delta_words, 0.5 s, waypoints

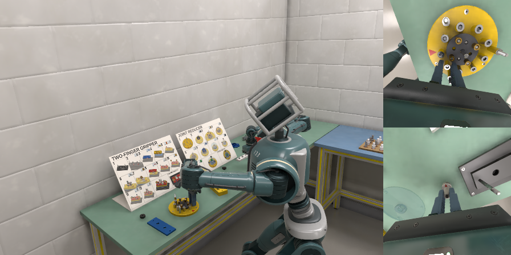R 332 819 1731, 1 100 0, 87 -1 50, 12. L -45 828 1316, -1 100 0, -46 0 89, 19. Base. Camera 861, -2 31 95, 100 6 0

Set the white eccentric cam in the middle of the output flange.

R left 3 up 62 near 2 ccw 1 close 12 L up 26 tipaway 0 B500500500
